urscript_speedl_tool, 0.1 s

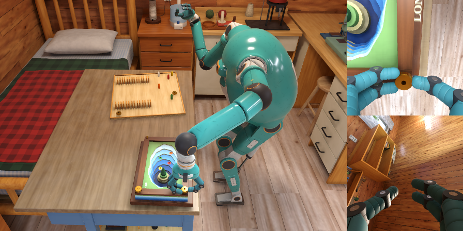R 45 576 1741, -42 -56 -72, 87 -47 -15, 20, tips 0 -20 145, 12 18 147, -12 18 147. L 44 859 646, 1 100 0, 100 -1 -8, 16, tips 0 17 129, 12 -16 130, -12 -16 130. Base. Camera 1765, 0 62 78, 100 0 0

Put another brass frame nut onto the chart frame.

speedl(in_tool([0.000, 0.000, 0.000, 0.00, 0.00, 0.00]), a=5) # right
rq_move(213) # right
set_thumb([0.000, 0.000, 0.000]) # right
set_index([0.000, 0.000, 0.000]) # right
set_middle([0.000, 0.000, 0.000]) # right
speedl(in_tool([0.000, 0.000, 0.013, 0.00, 0.00, 0.00]), a=5) # left
rq_move(252) # left
set_thumb([0.000, 0.000, 0.000]) # left
set_index([0.000, 0.000, 0.000]) # left
set_middle([0.000, 0.000, 0.000]) # left
set_base([0.000, 0.000, 0.00])
